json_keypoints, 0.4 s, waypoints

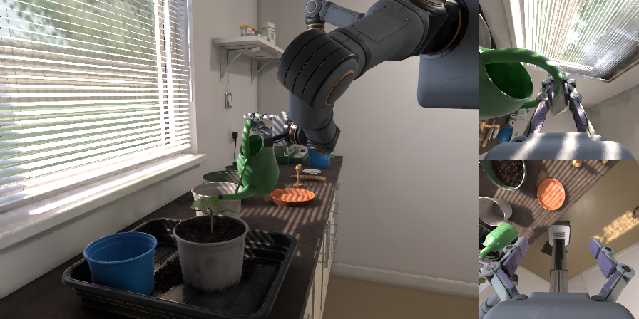R 625 15 498, 0 0 -100, 0 -100 0, 106. L 435 377 353, 93 35 12, -21 22 95, 13. Camera -396 807 425, 89 -42 -19, -43 -90 -1
{"right": {"points": [625.6, 15.6, 617.6, 625.2, 78.3, 497.5, 625.3, -47.6, 497.8]}, "left": {"points": [323.4, 334.1, 338.3, 431.2, 380.2, 368.7, 438.1, 373.0, 337.2]}}

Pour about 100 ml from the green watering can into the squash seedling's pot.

{"right": {"points": [625.3, 15.4, 617.6, 625.1, 78.3, 497.5, 625.1, -47.7, 497.6]}, "left": {"points": [323.3, 334.0, 338.8, 432.4, 378.9, 363.5, 436.6, 374.4, 344.4]}}
